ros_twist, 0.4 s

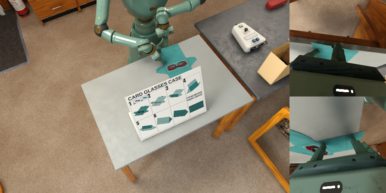R 433 -89 17, 7 58 -81, -99 13 0, 79. L 346 -8 15, 37 -5 -93, 12 99 0, 0. Base. Camera 1249 -551 1201, -45 17 -88, 45 89 -6

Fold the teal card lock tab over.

right_twist: {linear: {x: 0.000, y: 0.000, z: 0.000}, angular: {x: 0.00, y: 0.00, z: 0.00}}
right_gripper: {position: 0.079}
left_twist: {linear: {x: 0.006, y: -0.001, z: -0.001}, angular: {x: 0.00, y: 0.00, z: 0.00}}
left_gripper: {position: 0.000}
cmd_vel: {linear: {x: 0.000, y: 0.000}, angular: {z: 0.000}}
